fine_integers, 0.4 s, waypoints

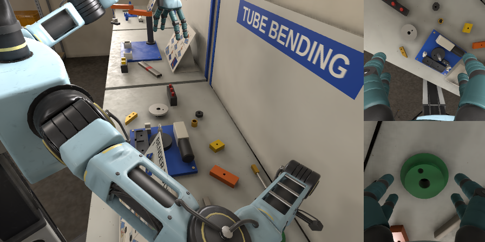R 415 -521 53, 0 1 -100, -100 -7 0, 92, tips 19 -54 131, 19 54 131, -19 54 131, -19 -54 131. L 562 93 437, 0 0 -100, 0 -100 0, 112, tips 19 66 131, 19 -66 131, -19 -66 131, -19 66 131. Base. Camera 0 -564 685, 55 57 -62, 73 -69 2
41501,-52064,5288,-22950,21405,65,9171,1856,-5426,13115,1857,5364,13140,-1857,5366,13140,-1857,-5369,13140,56162,9335,43681,-31399,-1,28,11170,1855,6611,13104,1857,-6612,13102,-1857,-6612,13102,-1857,6615,13100,0,0,0

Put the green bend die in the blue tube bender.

41486,-52007,2575,-22810,21562,75,6918,1856,-4163,13116,1857,4229,13140,-1857,4230,13140,-1857,-4233,13140,56119,9289,43679,-31409,-6,6,11170,1855,6611,13104,1857,-6612,13102,-1857,-6612,13102,-1857,6615,13101,18,-45,5
